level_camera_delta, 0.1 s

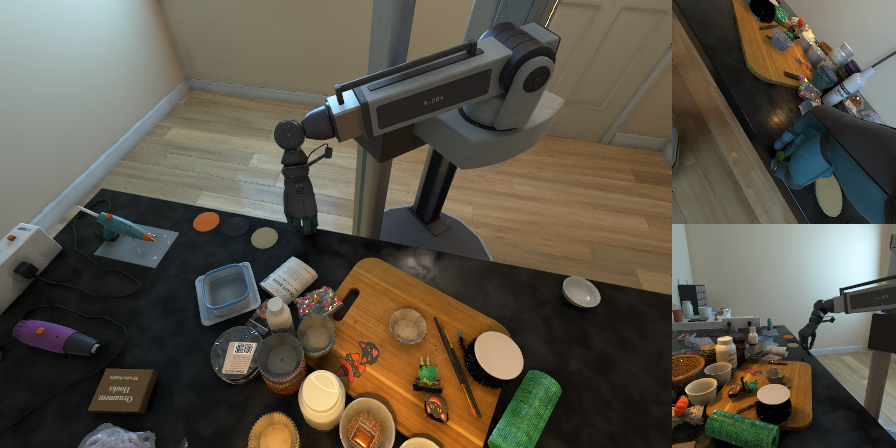R -67 654 533, 0 100 3, 20 3 -98, 12, tips 15 34 122, 24 60 122, 6 62 122, -8 30 73, -17 30 64. Camera 671, 0 77 63, 100 0 0

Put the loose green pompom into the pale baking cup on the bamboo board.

R500497499500500500488t500505499i500499500m501497499r500499496l500500499
